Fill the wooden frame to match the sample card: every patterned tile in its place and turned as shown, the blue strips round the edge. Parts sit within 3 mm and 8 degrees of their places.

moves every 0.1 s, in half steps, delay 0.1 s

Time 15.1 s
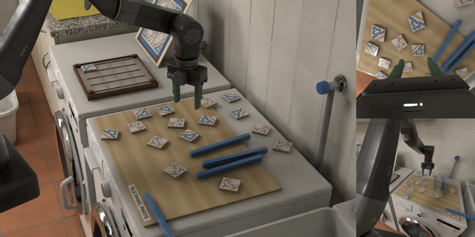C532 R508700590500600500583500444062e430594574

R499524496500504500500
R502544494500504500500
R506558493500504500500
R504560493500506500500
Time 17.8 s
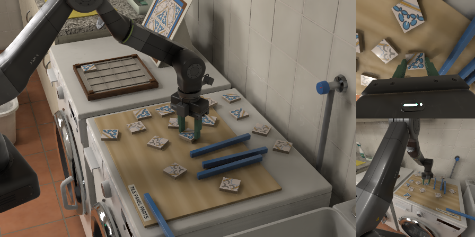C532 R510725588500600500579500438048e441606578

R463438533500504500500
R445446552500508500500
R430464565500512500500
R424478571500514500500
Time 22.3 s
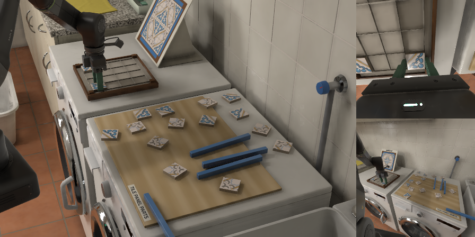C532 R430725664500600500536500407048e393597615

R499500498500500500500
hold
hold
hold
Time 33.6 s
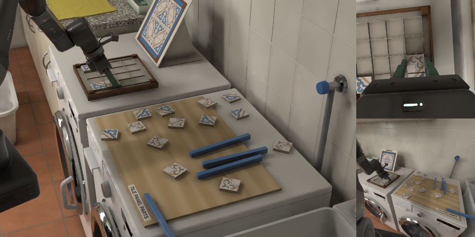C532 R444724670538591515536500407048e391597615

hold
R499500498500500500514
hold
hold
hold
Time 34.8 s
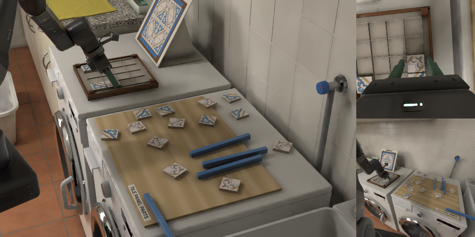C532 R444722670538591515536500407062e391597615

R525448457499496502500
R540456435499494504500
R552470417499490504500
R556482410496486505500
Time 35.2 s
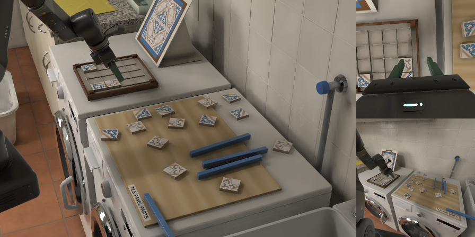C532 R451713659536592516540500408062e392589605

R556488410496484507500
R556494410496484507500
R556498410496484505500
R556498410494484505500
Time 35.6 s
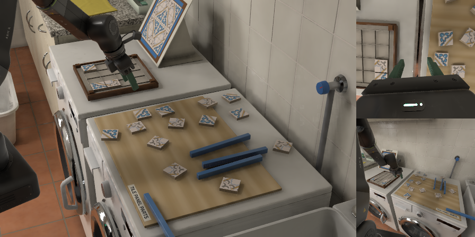C532 R464711639529594517550501414062e399585594

R557498408494482507500
R557500408494482507500
R556500410494484507500
R556498410494484507500
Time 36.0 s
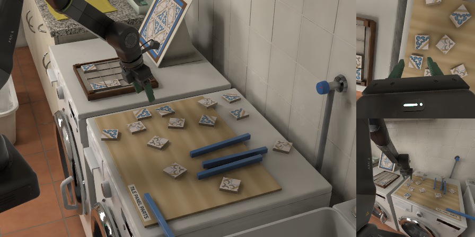C532 R477711619522596517561500421062e408584585

R557498408494482505500
R555500408494482505500
R554500410493482504500
R556500410493484504500
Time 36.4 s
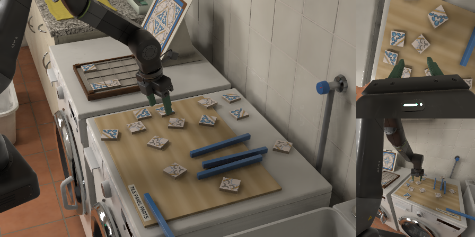C532 R490711599515597516571501430062e417586576

R556498410492484506500
R557498408492482506500
R557500408493484504500
R556500410493484504500
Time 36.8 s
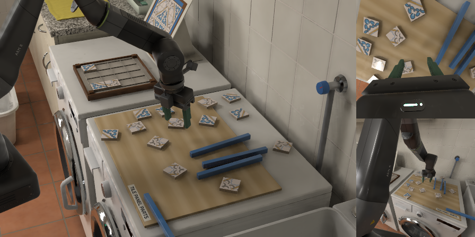C532 R503711579509599513580500440062e427590568

R556498410493482504500
R556498410493484502500
R554500410493484502500
R554502410493484504500
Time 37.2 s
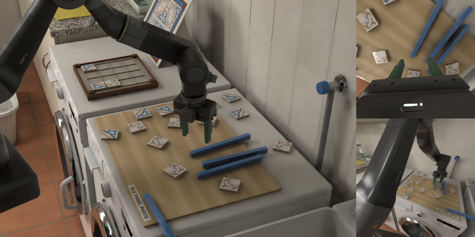C532 R516711559505599509587500451062e437597559

R556502410493484504500
R556506410491484502500
R552510415491484502500
R545514428494486500500
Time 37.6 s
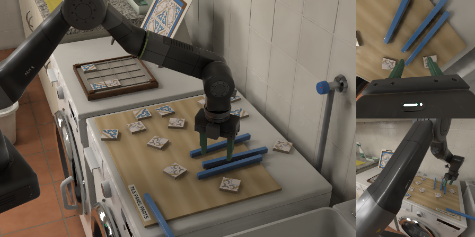C532 R529712539501600504593500462062e447606551

R534520443496488501500
R519520464496492501500
R509516484496496499500
R503508497
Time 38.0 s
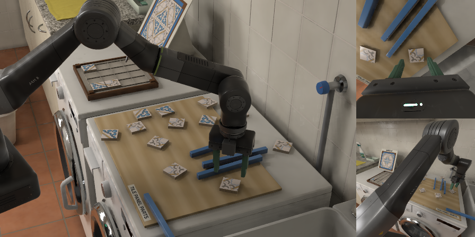C532 R536717528499600500595501470062e455616545

hold
hold
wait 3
R495498503
R493496504
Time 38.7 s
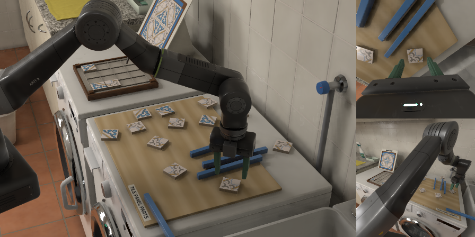C532 R536718528500600500595500470062e455617545

R495496503
hold
hold
R500510500
R500522500
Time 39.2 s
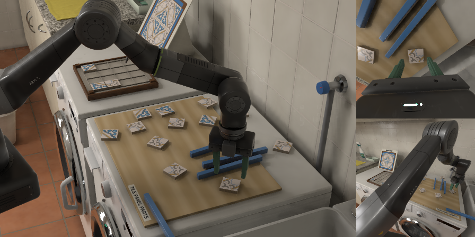C532 R536718529500600500595500470062e455616546

R500530500
R498532499
R498526499
R498518501500500500478
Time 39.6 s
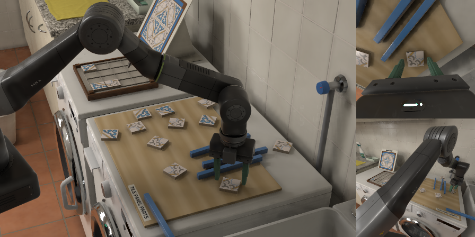C532 R536724529500600500595500470062e457620545

R498508501
R498502501
hold
hold
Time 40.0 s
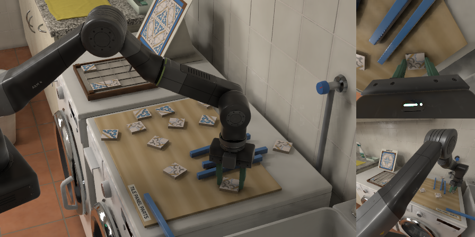C532 R536727529500600500595500470048e458621546

hold
R498484501500500500490
R494466505
R484446520500498500500
R467436540500496500500
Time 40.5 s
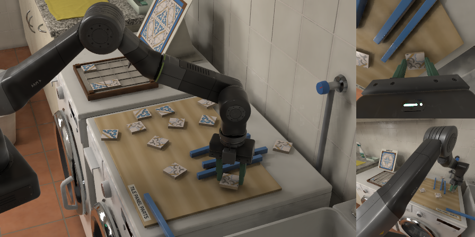C532 R536722529500600500595500470048e457619546

R452444563500496500500
R441462578500494500500
R436478587500492500500
R436486589500490500500
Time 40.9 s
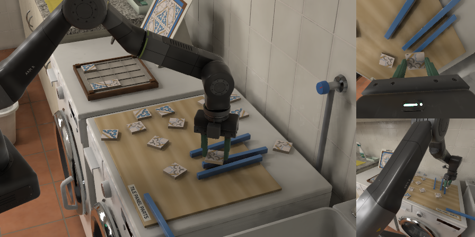C532 R525712544500600500597500474048e447607552

R434492589502490501500
R434494589502490501500
R434496589500488500500
R434498589499488502500
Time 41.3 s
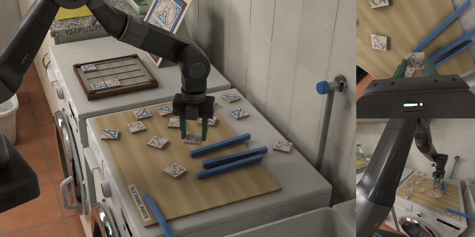C532 R511711564500600500598500482048e437597562

R434498589499488502500
R436498589502490501500
R435498591502490501500
R434498589500488500500
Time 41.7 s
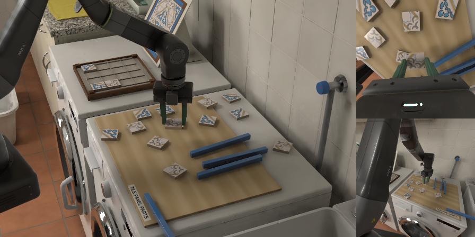C532 R497711584500600500600500491048e428592571

R434498589500488500500
R436496589502490501500
R436498589502490501500
R434498589500488500500
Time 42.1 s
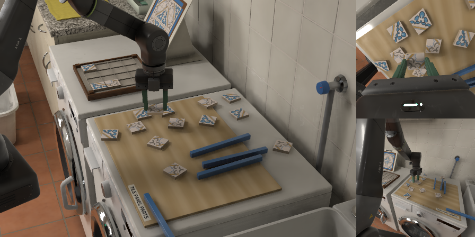C532 R482711604500600500600500499048e419589580

R434498589500488500500
R436498587502488501500
R436498587502488501500
R436498587502490501500
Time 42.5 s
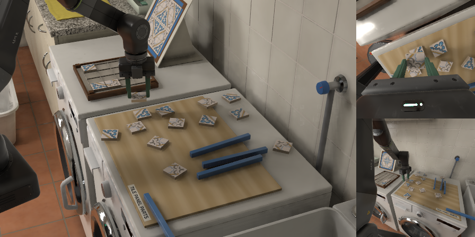C532 R468711624500600500600500509048e411588589

R436500589500490500500
R436500587500488500500
R434498587502488501500
R434498587502490501500
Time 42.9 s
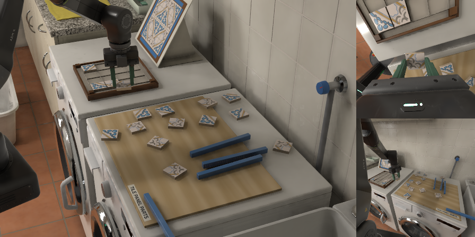C532 R454711644500600499599500517048e403589598

R436498587500490500500
R436500587500488500500
R436500587502488501500
R437502585501488502500
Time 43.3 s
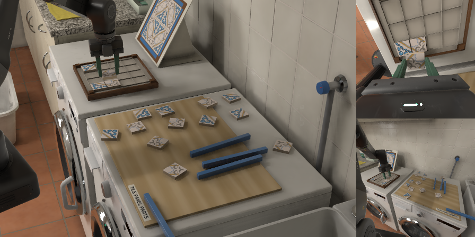C532 R439711664501600499597499525048e395592607

R437506585501490502500
R440510582502490501500
R448516570502492501500
R459522554502494501500
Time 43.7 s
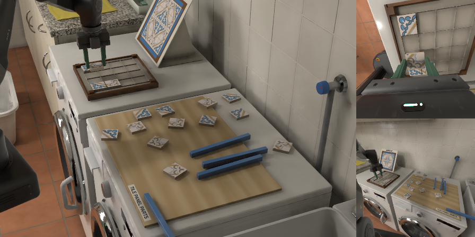C532 R426713683500600500594500533048e389598617

R476522532500496500500
R490518514
R498508501502498501500
hold
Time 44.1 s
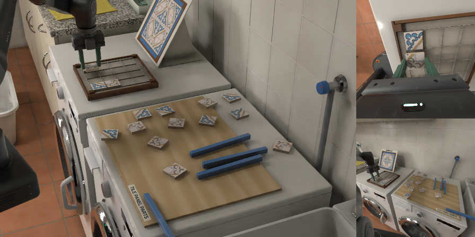C532 R421718689500600500594500535048e386603624

hold
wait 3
R501500496
R502500494
hold
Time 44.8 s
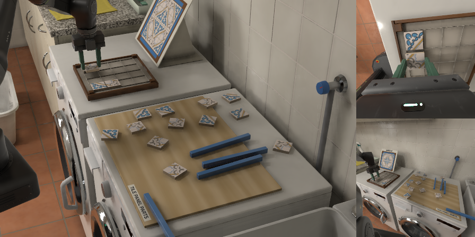C532 R421718689500600500593500536048e386604624

hold
hold
R501506498
R501514498
R499520498
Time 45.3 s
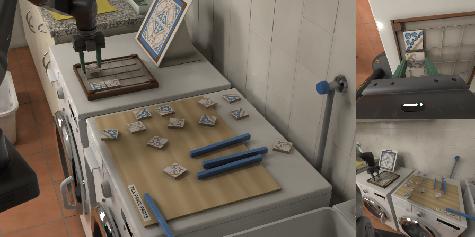C532 R421720689500600500593500536048e386604624

R499520498
R499516498
R501512498
R499506498
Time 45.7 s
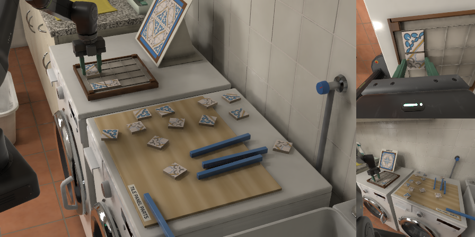C532 R421724689500600500593500536048e387606626

R499502498
hold
hold
R501498498500500500514
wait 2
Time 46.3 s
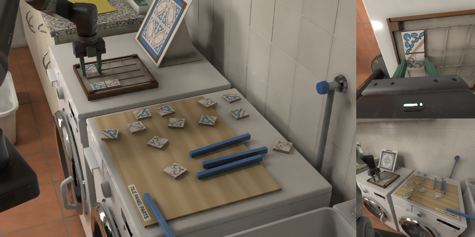C532 R421725689500600500593500536048e387607626

hold
hold
hold
R499484498
R500466492
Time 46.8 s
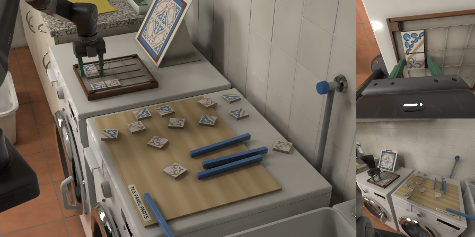C532 R421725689500600500593500536062e387607626

R507450471500502500500
R514444446500504500500
R520454418500508500500
R525470401500510500500
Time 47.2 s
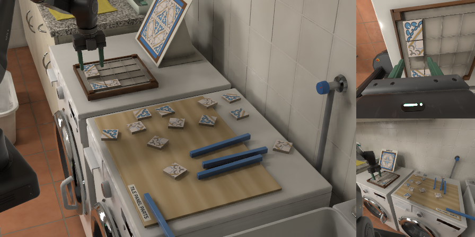C532 R423714681500600500594500534062e387599619

R530482394500510500500
R528490392500512500500
R527494389500512500500
R529496390498512499500
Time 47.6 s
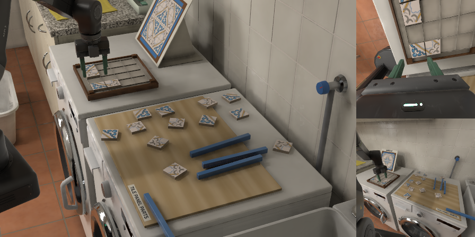C532 R430711658500600501597500525062e389589606

R529498390498512499500
R528500392500510500500
R528498392500510500500
R529498390498512499500
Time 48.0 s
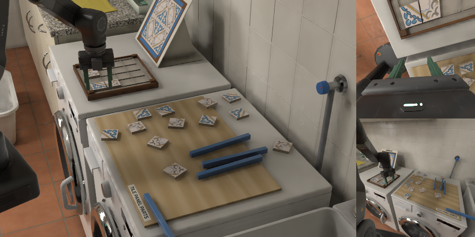C532 R437711634500600501599500517062e392583593

R528502392498512499500
R528504392498512499500
R528508392498512499500
R527512397500512500500
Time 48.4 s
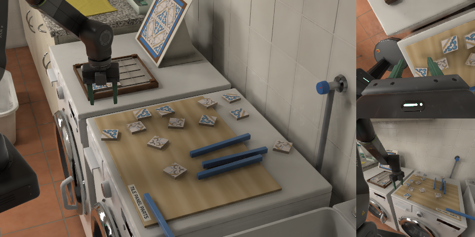C532 R443712609500600500600500508062e396579582

R522520413500510500500
R519526430499510498500
R511526457499508498500
R504520480498504499500
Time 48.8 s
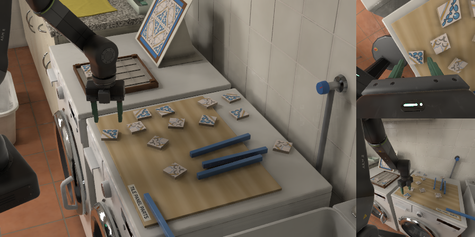C532 R448717592500600501600500500062e402579576

R500512494
hold
hold
hold
hold
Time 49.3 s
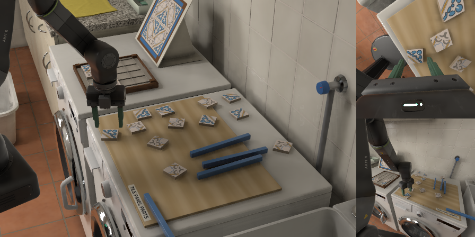C532 R448719591500600500600500499062e404580577

hold
R499500502
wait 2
R498498499
hold
R498500499
R498510499
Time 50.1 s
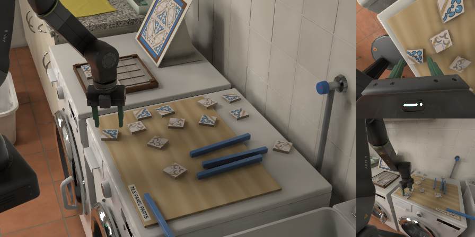C532 R448719591500600500600500499062e404580577

R498520499
R498526499
R498528499
R499524498
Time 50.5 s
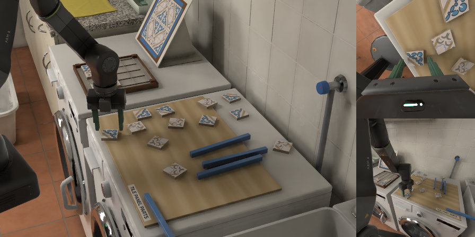C532 R448723591500600500600500499062e407582579

R499516498500500500478
R498508499
hold
R498500499
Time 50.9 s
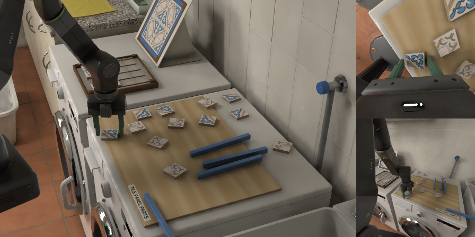C532 R448727591500600500600500499057e410584582

hold
hold
R498486499500500500490
R498470501
R497452518
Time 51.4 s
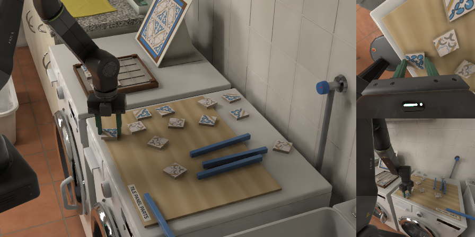C532 R448725591500600500600500499048e409584581

R494442540500496500500
R491448566500492500500
R489462586500490500500
R490474597500490500500
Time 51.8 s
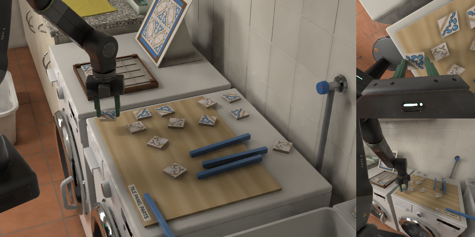C532 R447714602500600500600500503048e400579579

R489484601502488501500
R487492600502488501500
R487496600502488501500
R489498601502488501500
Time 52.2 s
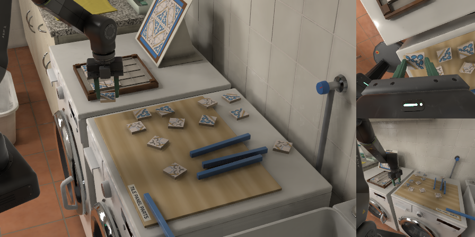C532 R444711625500600499599500511048e397581587

R489498601502488501500
R487498600502490501500
R487500598500490500500
R489502599501488498500
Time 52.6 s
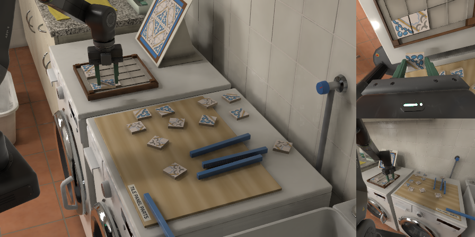C532 R442711648500600500598500520048e396587599

R489504599502488499500
R488506597502488501500
R489510593502488501500
R490518576502490501500
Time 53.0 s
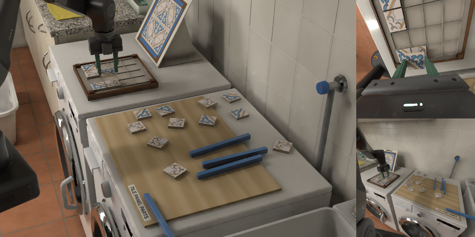C532 R439713670500600500596500529048e395595611

R494522557500490500500
R496520534500492500500
R498516514502496501500
R499508502
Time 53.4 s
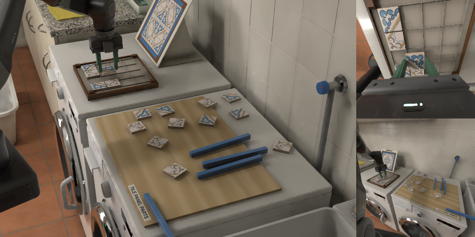C532 R438718682500600499594500535048e395603620

hold
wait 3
R499498496
R500496494
R501496496
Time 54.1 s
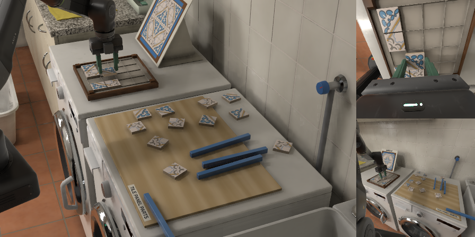C532 R438718681500600500594500535048e395604621

hold
hold
hold
R499506498
R499516498
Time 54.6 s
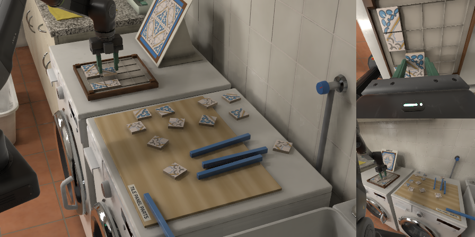C532 R438718681500600500594500535048e395604621

R499522498
R499522498
R499518498
R501512498
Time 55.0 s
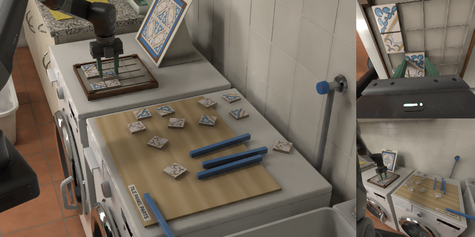C532 R438723681500600500594500535048e396606622

R501506496
hold
R499500498
hold
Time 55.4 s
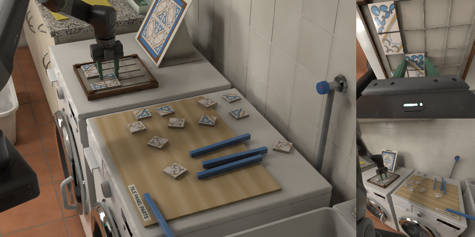C532 R438725681500600500594500535048e396607623

hold
R499500498500498500514
hold
hold
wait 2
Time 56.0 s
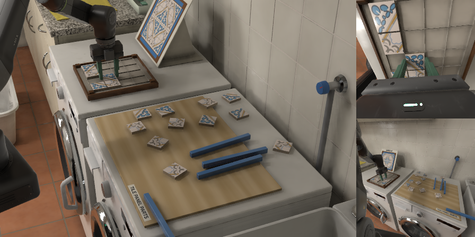C532 R438725681500600500593500536048e396607623

hold
hold
hold
R501482498
R502466492500502500500
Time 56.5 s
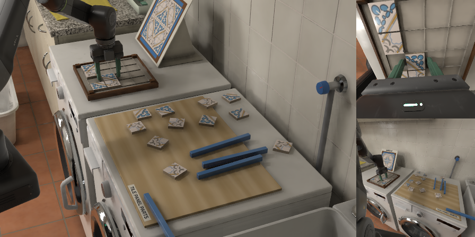C532 R438725681500600500593500536062e396607623

R511452472501504498500
R521446450500508500500
R535454425500514500500
R542470408500518500500
